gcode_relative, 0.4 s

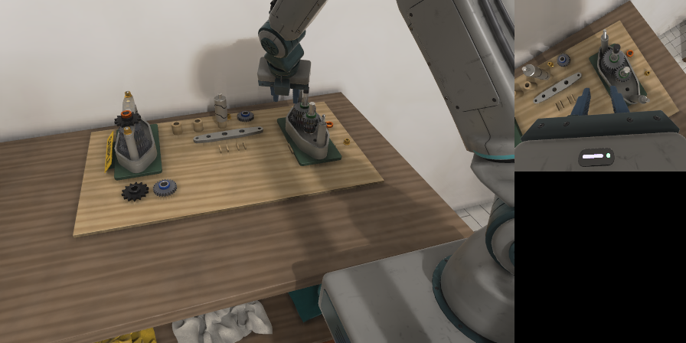R 630 123 170, 45 -23 -87, -45 -89 0, 37. Base. Camera -132 403 613, 74 -20 -64, -27 -96 -1

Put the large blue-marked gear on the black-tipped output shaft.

G91 G1 X-18.3 Y85.5 Z-9.2
